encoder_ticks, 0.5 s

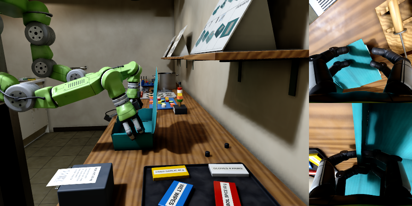R joints -6 -12 57 61 29 -99 -55, 590 -146 61, 40 2 -92, -3 100 1, 6, tips 18 -10 128, 18 12 130, -18 8 131, -18 11 116. L joints 6 0 58 46 55 -137 -72, 524 228 53, -8 -6 -100, 48 87 -9, 47, tips 18 32 131, 18 -32 131, -18 -32 131, -18 32 131. Torso joints 734. Base. Camera 650 -910 361, 0 98 -21, 100 -1 -3
1976,1912,2697,2741,2380,917,1423,6,18,-10,128,18,12,130,-18,8,131,-18,11,116,2113,2043,2704,2567,2676,488,1228,47,18,32,131,18,-32,131,-18,-32,131,-18,32,131,734,0,0,2048

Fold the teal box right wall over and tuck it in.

1974,1913,2690,2742,2371,933,1418,0,18,4,122,18,-10,115,-18,-13,114,-18,9,122,2112,2042,2704,2567,2676,487,1229,48,18,32,131,18,-32,131,-18,-32,131,-18,32,131,734,0,0,2048
